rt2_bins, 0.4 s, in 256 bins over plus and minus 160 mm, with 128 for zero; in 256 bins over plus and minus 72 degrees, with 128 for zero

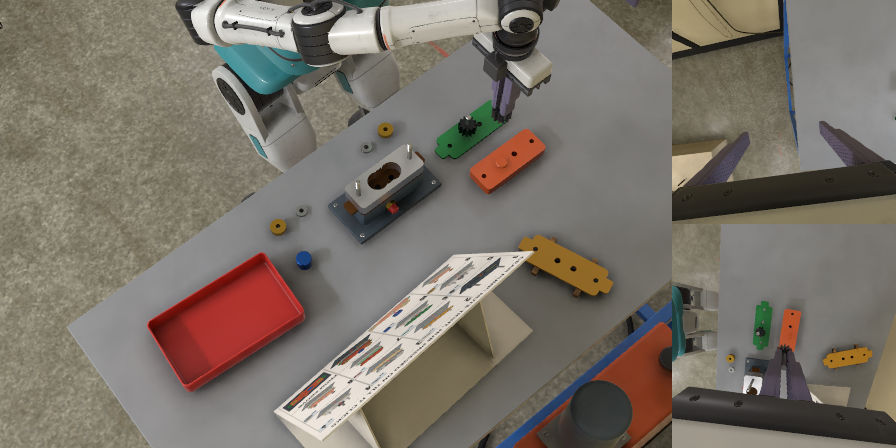R 522 16 1129, 0 0 -100, 100 -5 0, 9. L 493 453 1059, 0 0 -100, 0 -100 0, 128. Base. Camera 1082 -727 2562, -36 24 -90, 65 76 -6

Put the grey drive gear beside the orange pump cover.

0 140 153 88 128 128 128 255 128 128 128 128 128 128 0 128 128 128
